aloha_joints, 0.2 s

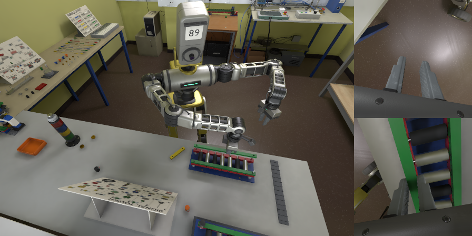R joints 93 -13 -96 60 -84 86 7, 440 133 884, 0 0 -100, 91 -41 0, 15. L joints 92 90 -84 123 -86 96 -49, 321 380 927, 0 0 -100, -99 -14 0, 24. Torso joints 346. Base. Camera 848 -193 1665, -66 9 -74, 18 98 -4
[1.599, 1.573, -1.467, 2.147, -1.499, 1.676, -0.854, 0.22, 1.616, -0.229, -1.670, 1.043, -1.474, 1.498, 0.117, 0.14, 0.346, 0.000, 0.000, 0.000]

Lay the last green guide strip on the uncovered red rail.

[1.599, 1.574, -1.467, 2.147, -1.499, 1.676, -0.854, 0.22, 1.609, -0.230, -1.676, 1.042, -1.479, 1.492, 0.116, 0.00, 0.347, 0.000, 0.000, 0.000]
